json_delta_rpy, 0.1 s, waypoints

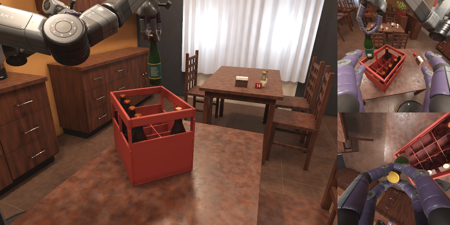R 731 -57 1308, 23 33 -92, -52 -75 -40, 0, tips 23 -6 175, 22 6 175, -22 7 175, -22 -6 174. L 471 54 1332, 50 -78 -37, -82 -57 8, 151, tips 22 88 176, 22 -88 176, -22 -88 176, -22 88 176. Camera 392 -1065 1388, 35 85 -38, 92 -38 0

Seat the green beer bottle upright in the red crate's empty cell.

{"right": {"position": {"x": 4.0, "y": 19.5, "z": 0.2}, "rotation": {"roll": 0.4, "pitch": -0.2, "yaw": 0.8}, "thumb": {"thumb_x": -0.2, "thumb_y": 28.7, "thumb_z": -17.5}, "index": {"index_x": 0.0, "index_y": -38.8, "index_z": -26.7}, "middle": {"middle_x": 0.0, "middle_y": -38.7, "middle_z": -26.1}, "ring": {"ring_x": 0.0, "ring_y": 36.1, "ring_z": -24.5}}, "left": {"position": {"x": -0.4, "y": -0.6, "z": -0.1}}}
